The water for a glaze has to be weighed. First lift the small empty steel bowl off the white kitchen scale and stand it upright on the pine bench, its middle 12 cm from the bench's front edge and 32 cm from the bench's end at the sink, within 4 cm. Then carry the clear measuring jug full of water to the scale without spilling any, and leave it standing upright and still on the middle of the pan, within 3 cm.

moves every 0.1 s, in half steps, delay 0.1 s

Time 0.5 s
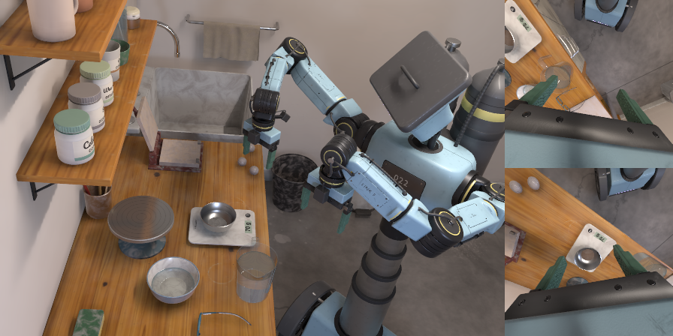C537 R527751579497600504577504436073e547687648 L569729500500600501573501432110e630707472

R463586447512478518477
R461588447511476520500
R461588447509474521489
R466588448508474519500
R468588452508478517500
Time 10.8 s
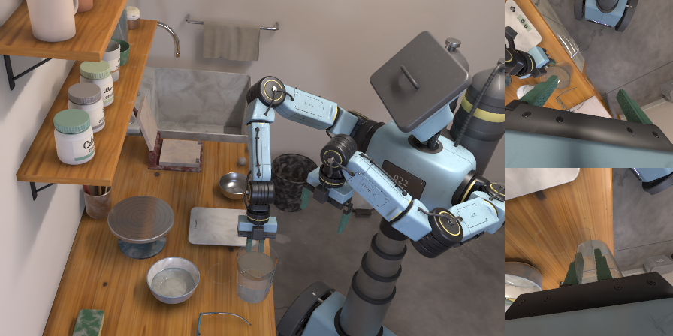C537 R531792519501597474600500505022e530694593 L569729500500600501573501432110e630707472

hold
hold
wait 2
R501500496
hold
hold
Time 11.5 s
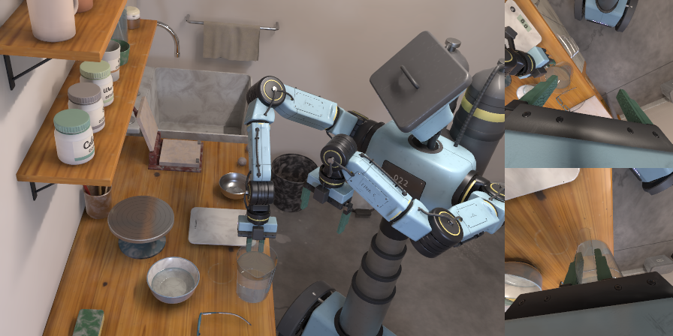C537 R531792519501597474600500504022e530694593 L569729500500600501573501432110e630707472

hold
R502494498
R502488498
R500474498500500500500
R500460498
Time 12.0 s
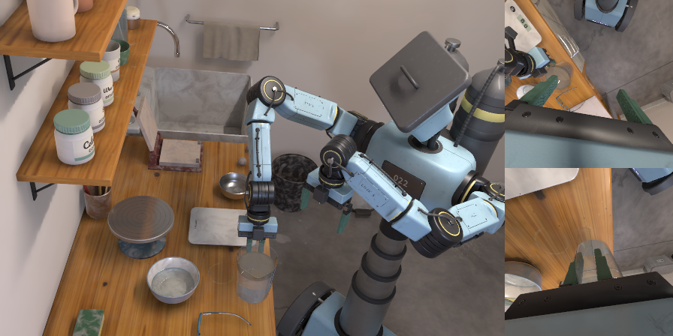C537 R531791518502597476600500505022e530693592 L569729500500600501573501432110e630707472

R499450496
R500446498
R500458498
R502474498
hold
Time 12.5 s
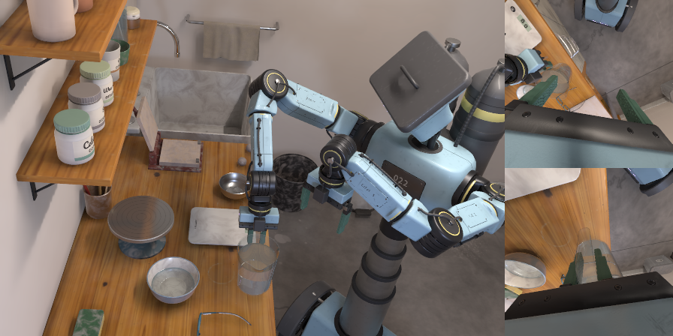C537 R531781518501597476600500504022e531689596 L569729500500600501573501432110e630707472

R500490498
hold
hold
R497492507492500500500
R493492516
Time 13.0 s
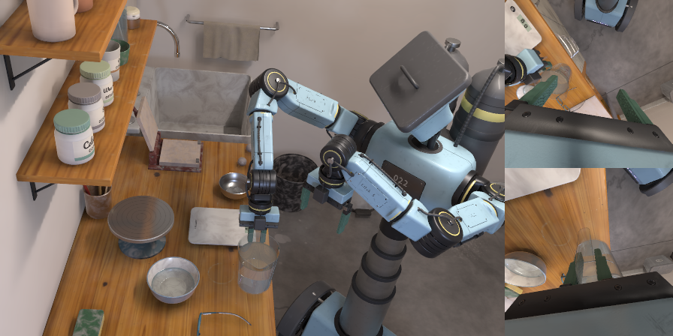C537 R531781518501597476600500505022e531689597 L569729500500600501573501432110e630707472

R487494532
R479494544
R469494562
R464494574
R460494585
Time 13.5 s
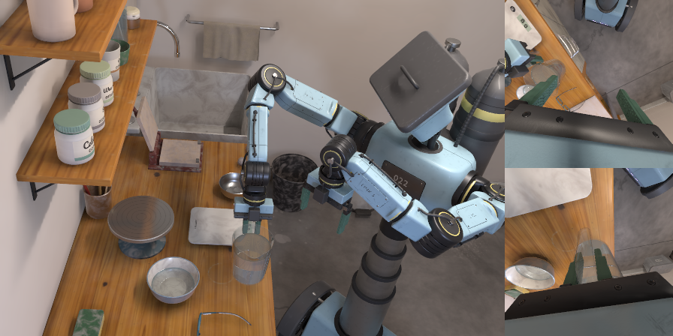C537 R525781530502597475600499505022e530692612 L569729500500600501573501432110e630707472

R457494590
R455494592496502501500
R455494592
R455494592
R457494592
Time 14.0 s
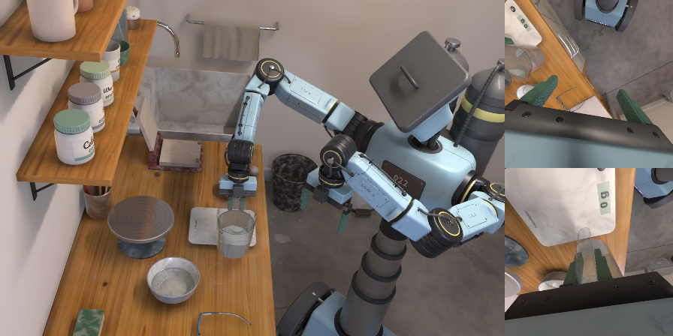C537 R513781555502597474600499504022e534703639 L569729500500600501573501432110e630707472

R458496587
R461502583
R468512567
R478518548
R486518528
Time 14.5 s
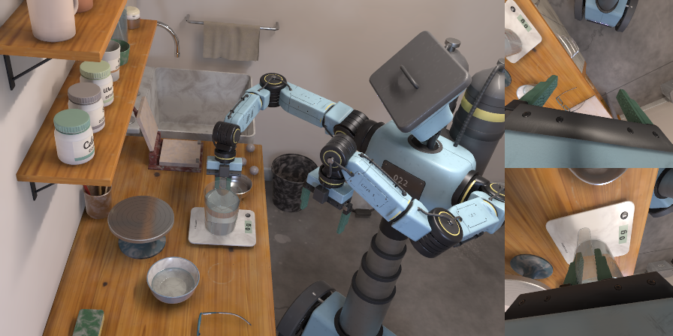C537 R503783577502597474600499504022e541730655 L569729500500600501573501432110e630707472

R492516512
R497510503
R500504498
R500502498
hold
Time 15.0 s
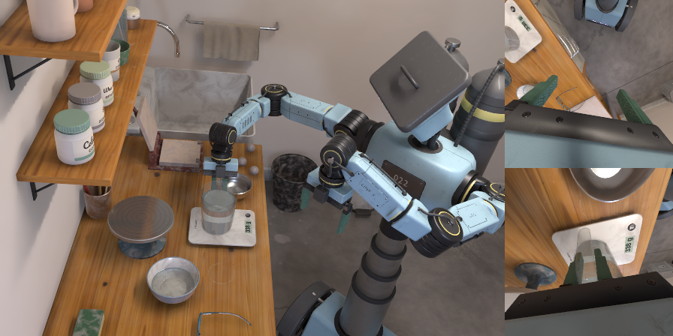C537 R501787579502596473600499504022e542733656 L569729500500600501573501432110e630707472

hold
R500494500496500499500
hold
hold
hold
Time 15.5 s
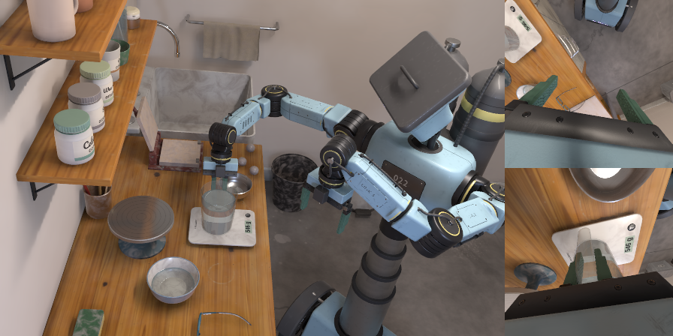C537 R501787580502596473600499504022e543734656 L569729500500600501573501432110e630707472

R500492502
hold
hold
R501494496
R501494496496500501532
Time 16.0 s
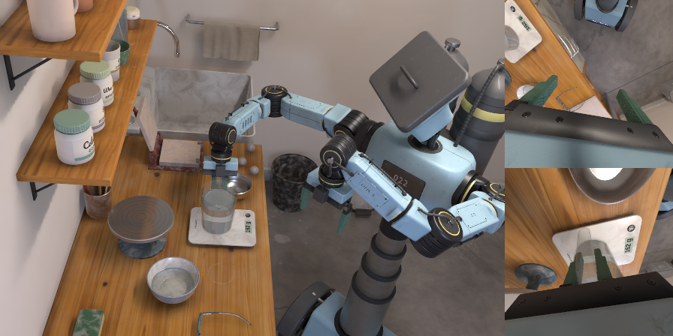C537 R501787580502596473600499504022e543735656 L569729500500600501573501432110e630707472

R501500496500500500500
hold
hold
R500502502498500498505
R499494504500500500500
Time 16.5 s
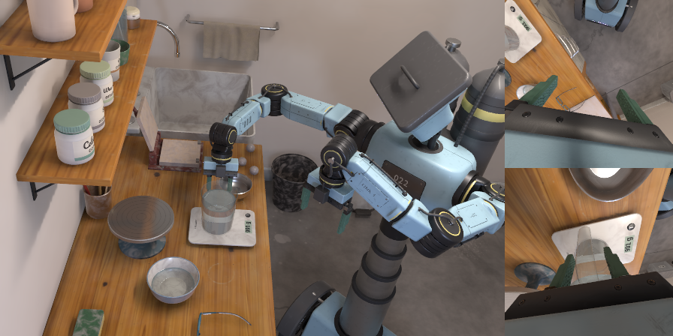C537 R501787579502596473600499504056e543734656 L569729500500600501573501432110e630707472

R499484504502500502522
R499458515
R499430533500500500531
R501418551500500500500
R501418559502500500518
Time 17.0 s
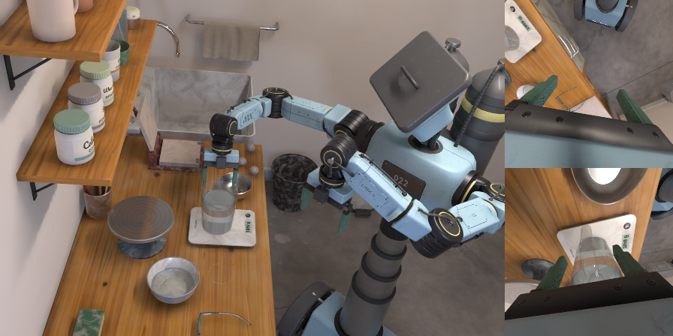C537 R501775585501596474600500504099e545740657 L569729500500600501573501432110e630707472

R499434551
R498454537
R499476521
R500490508
hold
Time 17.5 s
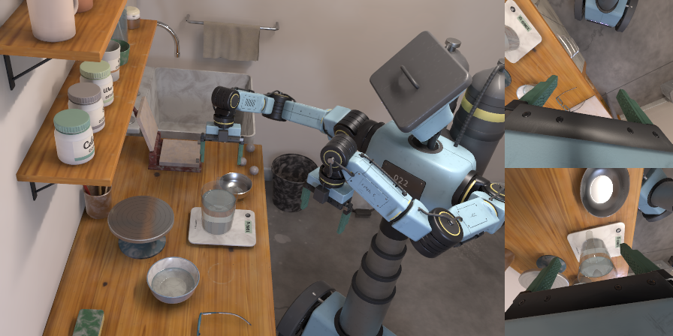C537 R500762595501597474600500504110e546742657 L569729500500600501573501432110e630707472

R500500500
hold
hold
hold
hold
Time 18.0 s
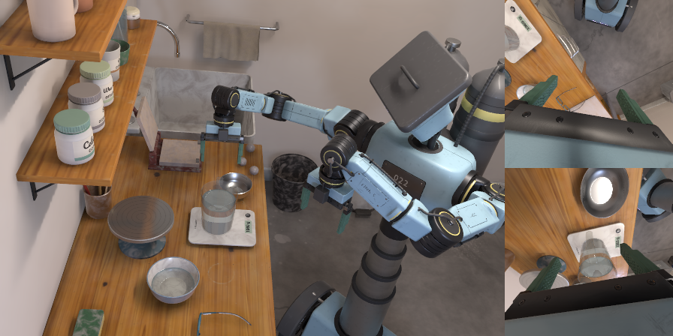C537 R500762595501597475600500504110e546742657 L569729500500600501573501432110e630707472

hold
hold
hold
hold
hold
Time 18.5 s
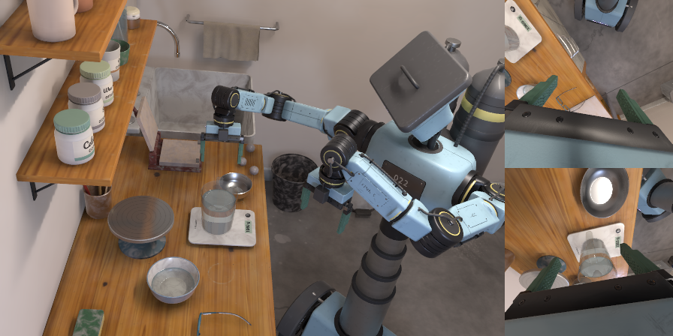C537 R500762595501597475600500504110e546742657 L569729500500600501573501432110e630707472

done
